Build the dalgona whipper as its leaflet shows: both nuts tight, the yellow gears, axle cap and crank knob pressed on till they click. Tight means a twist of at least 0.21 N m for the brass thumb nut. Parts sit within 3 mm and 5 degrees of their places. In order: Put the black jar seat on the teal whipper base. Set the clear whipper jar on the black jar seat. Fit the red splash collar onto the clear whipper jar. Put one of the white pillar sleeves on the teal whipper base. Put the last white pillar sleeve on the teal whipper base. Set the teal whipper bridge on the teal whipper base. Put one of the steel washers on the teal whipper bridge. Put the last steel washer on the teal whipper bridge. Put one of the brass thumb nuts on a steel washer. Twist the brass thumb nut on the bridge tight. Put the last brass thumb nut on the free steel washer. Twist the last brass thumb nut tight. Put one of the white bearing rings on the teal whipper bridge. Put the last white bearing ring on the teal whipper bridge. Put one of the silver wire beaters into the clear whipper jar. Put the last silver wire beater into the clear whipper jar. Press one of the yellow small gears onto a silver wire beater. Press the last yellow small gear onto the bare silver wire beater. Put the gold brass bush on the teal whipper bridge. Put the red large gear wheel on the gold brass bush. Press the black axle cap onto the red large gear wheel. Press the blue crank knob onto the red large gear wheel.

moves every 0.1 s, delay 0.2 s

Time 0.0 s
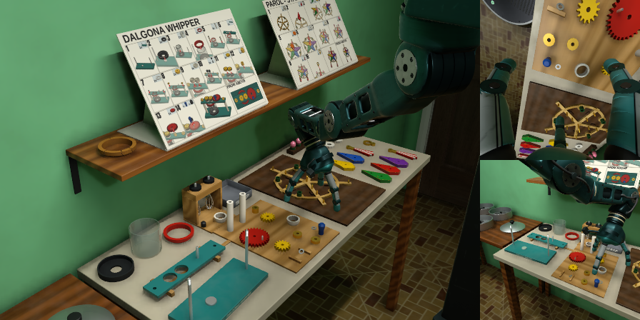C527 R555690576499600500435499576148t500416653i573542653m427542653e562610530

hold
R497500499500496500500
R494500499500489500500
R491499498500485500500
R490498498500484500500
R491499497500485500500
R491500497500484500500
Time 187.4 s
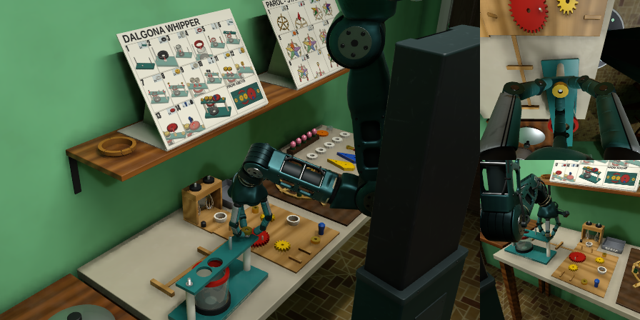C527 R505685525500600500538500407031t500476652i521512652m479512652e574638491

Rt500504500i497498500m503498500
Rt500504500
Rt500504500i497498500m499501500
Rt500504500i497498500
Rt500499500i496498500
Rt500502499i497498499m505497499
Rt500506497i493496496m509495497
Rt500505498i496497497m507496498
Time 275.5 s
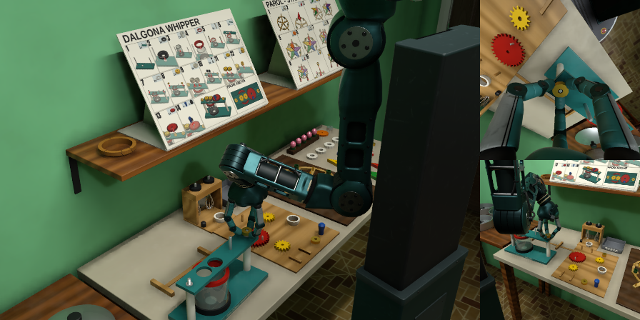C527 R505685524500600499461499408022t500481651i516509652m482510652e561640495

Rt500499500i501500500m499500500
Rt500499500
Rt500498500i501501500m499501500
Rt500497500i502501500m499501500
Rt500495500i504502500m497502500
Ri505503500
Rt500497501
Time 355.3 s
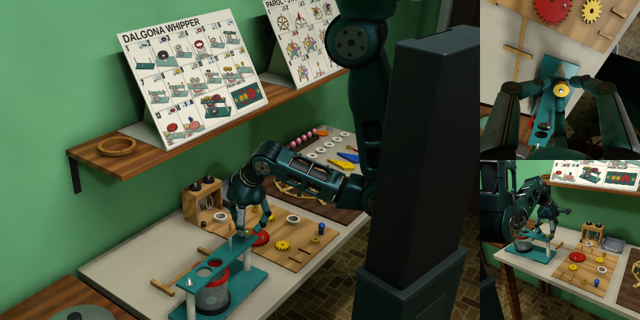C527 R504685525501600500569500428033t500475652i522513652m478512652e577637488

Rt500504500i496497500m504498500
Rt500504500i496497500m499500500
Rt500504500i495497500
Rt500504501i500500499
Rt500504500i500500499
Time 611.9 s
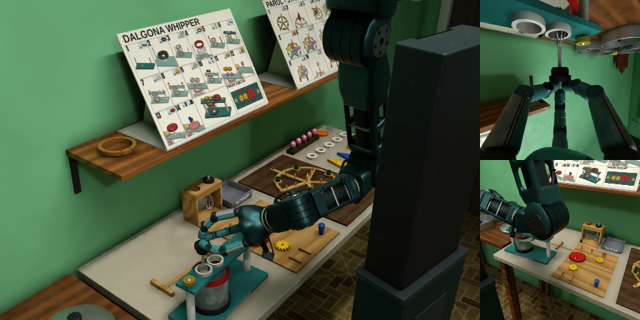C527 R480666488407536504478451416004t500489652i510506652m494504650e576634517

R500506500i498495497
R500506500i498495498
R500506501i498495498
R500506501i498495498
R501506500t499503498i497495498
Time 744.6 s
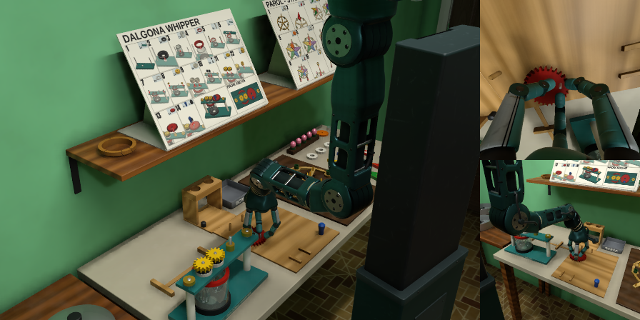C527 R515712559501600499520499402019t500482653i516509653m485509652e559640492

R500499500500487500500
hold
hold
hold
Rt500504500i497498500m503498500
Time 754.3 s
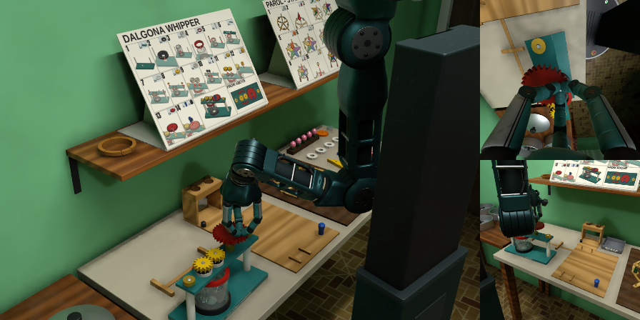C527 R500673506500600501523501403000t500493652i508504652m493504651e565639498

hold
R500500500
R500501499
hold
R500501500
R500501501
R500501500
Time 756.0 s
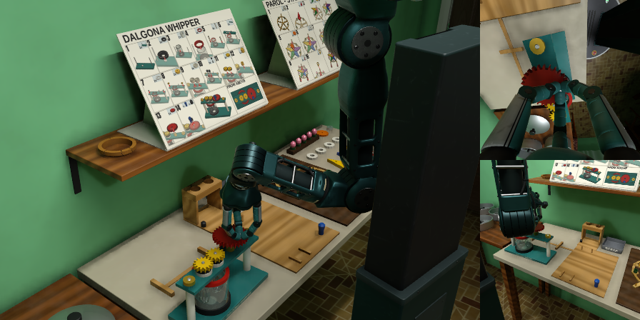C527 R500675506500600501523501403000t500493652i508504652m493504651e566639498

R500501500
R500501500
R500502500
hold
R500501500
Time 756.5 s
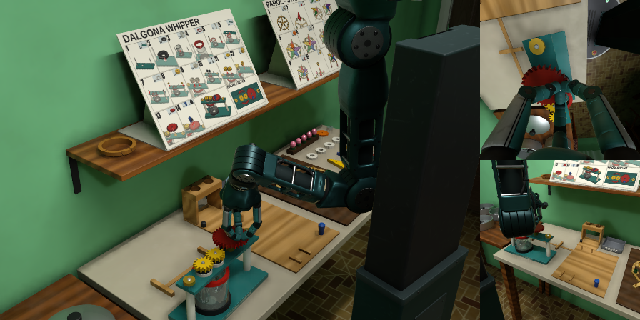C527 R500676506500600501523501403000t500493652i508504652m493504651e566639498

R500501500
R500501500i480488485
hold
hold
R500500500
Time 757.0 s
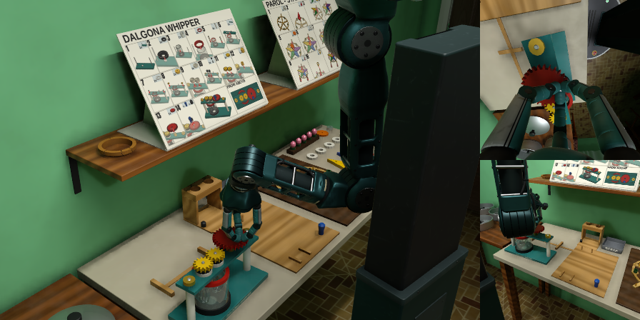C527 R500676506500600501523501403000t500493652i508504652m492504651e566639498

hold
hold
R500501500
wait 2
R500500500
R500501500
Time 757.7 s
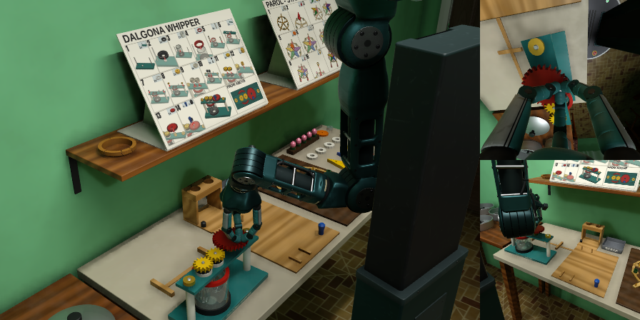C527 R500677506500600501523501403000t500493652i508504652m492504651e567639498

hold
R500501499
R500501499
hold
R501501500
hold
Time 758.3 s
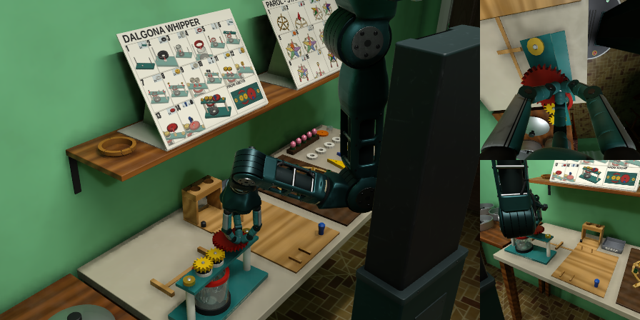C527 R500678506500600501523501403000t500493652i508504652m492504651e567639498

R501501500
R501502500
hold
R500501500
hold
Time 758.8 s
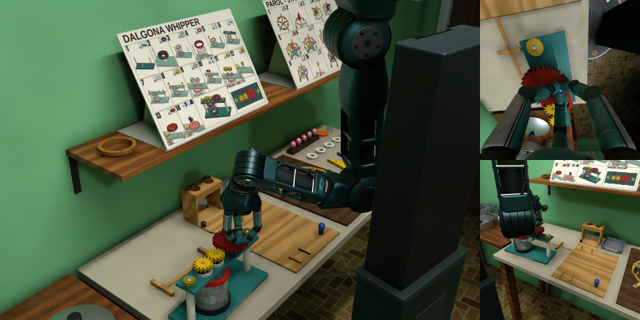C527 R500678506500600501523501403000t500493652i507504652m492504651e567639499

R500501500
hold
R501501500
hold
R500501500
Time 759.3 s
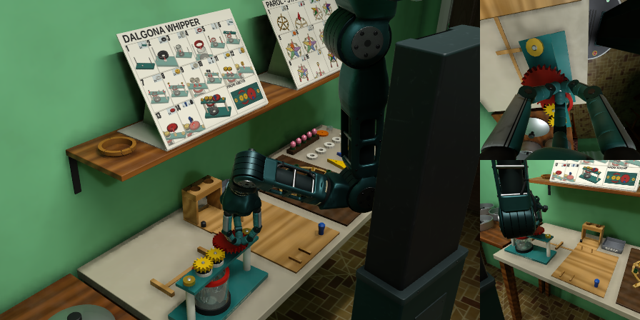C527 R500679506500600501523501403000t500493652i507504652m492504651e567639499

hold
R500501501
R500501500
R500501500
R500501500
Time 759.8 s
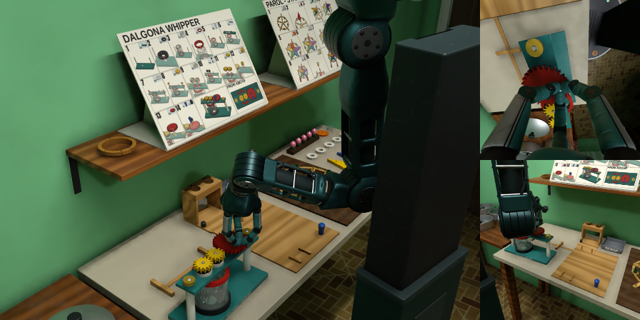C527 R500680506500600501523501403000t500493652i507504652m492504651e567639499

hold
R501501499
hold
hold
R500500500
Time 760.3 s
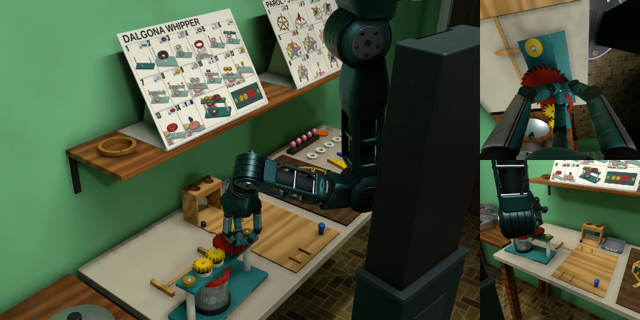C527 R500680506500600502523502403000t500493652i508504652m492504651e568639499

hold
hold
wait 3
Rt500508496i490494494m510494494
R500499501t500499500i499500500m501500500
R500498501i501500500m499500500
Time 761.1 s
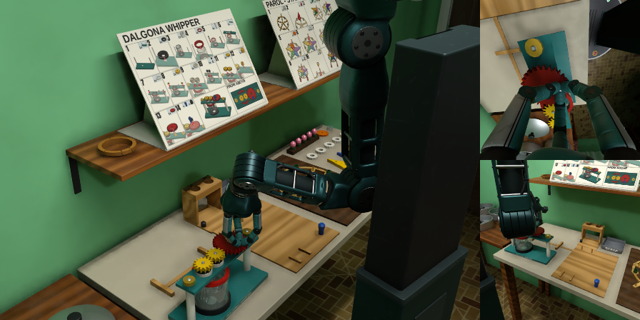C527 R500680506500600501523502403000t500493652i508504652m492504652e568639499

R499497500
R499494500t500500499i500500499
R500490500t500499499i501500499m499500499
R501489499t500494500i505503500m495503500
R500489499
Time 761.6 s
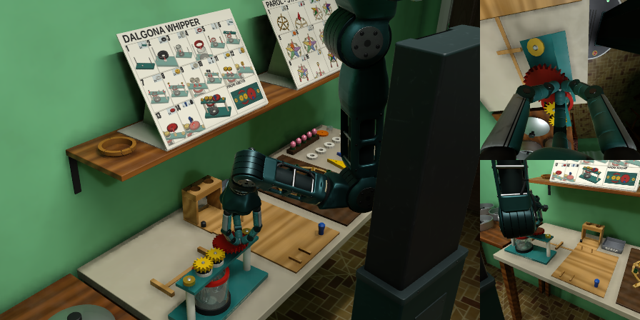C527 R500677506500600501523501403004t500490652i509505652m491505652e567639498

R500493500m496502501
hold
hold
hold
R499500509501504501500t500499500
R498500519501508502500i501500500m499500500
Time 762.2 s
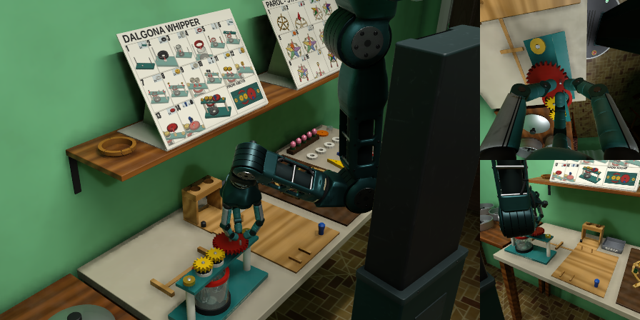C527 R500674506500600501523501403016t500484652i514508652m486508652e566639498

R497501523501511503500t500499500
R496502523502512504500t500499500
R496503523502512505500
R497504523502513505500t500499500i501501500m499501500
R498504523502514506500
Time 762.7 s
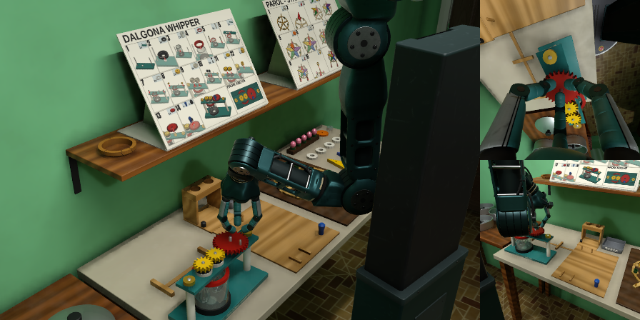C527 R498675516495600504506504400017t500483652i515508652m485508652e565639496

R497505523503514506500t500499500
R496507523503514506500
R496508523503515507500t500499500
R496509523503515508500
R495511523503515507500t500499500i501501500m499501500
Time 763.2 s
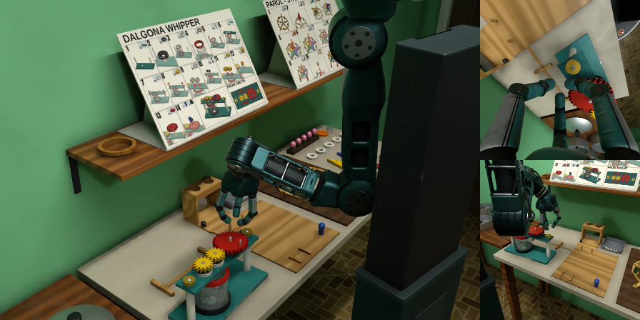C527 R496678529486598510479507402020t500482652i516509652m484509652e564639495

R495511523503515507500
R495512522502515507500
R495512521502515508500
R495512520503515507500t500499500
R495512518503515507500i501500500m499500500
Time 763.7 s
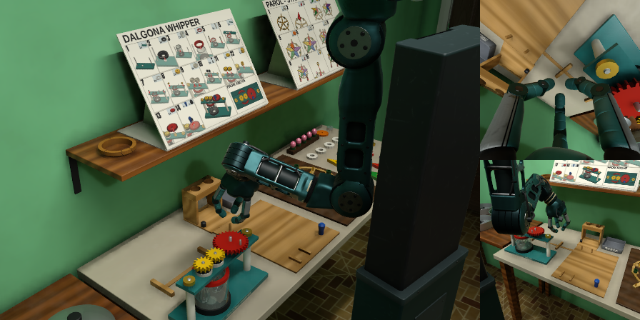C527 R493684541476595519452505413022t500481652i517510652m483510653e560640495

R495513517502515507500t500499500
R494512516502514506500
R493512515502514506500t500499500i501501500m499501500
R493512514502513506500
R493512515502513506500
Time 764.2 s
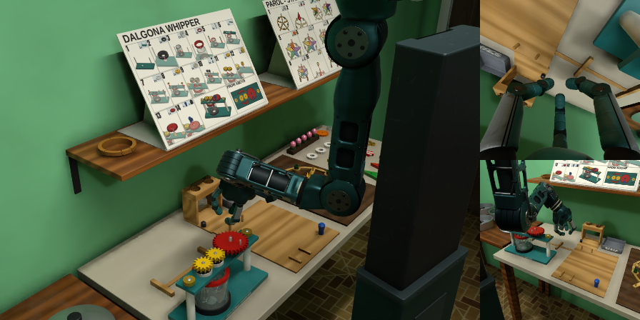C527 R490691551471591530429501429024t500480652i517510652m483510653e555640497

R493511514501513506500
R493512513501512505500t500499500
R493512512502512505500i501500500m499500500
R493511512502512505500
R493511510502511505500
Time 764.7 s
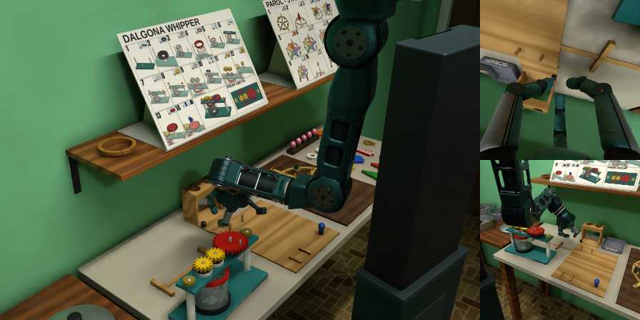C527 R486697559470586540415494448026t500479652i518510652m482510653e547639500

R492510509502510505500
R492510508501510504500
R492510508501510505500
R492509508502510505500
R493508508503509505500
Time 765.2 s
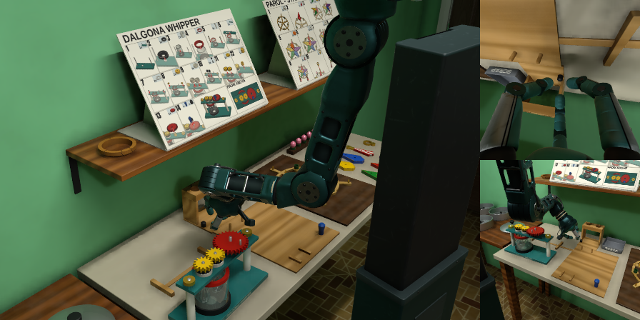C527 R482703564471582549407487466027t500478652i519511652m481511653e539638504

R493507507503509505500
R493507506503509506500
R493507505503509506500
R493506505504509507500
R493504506504509508500
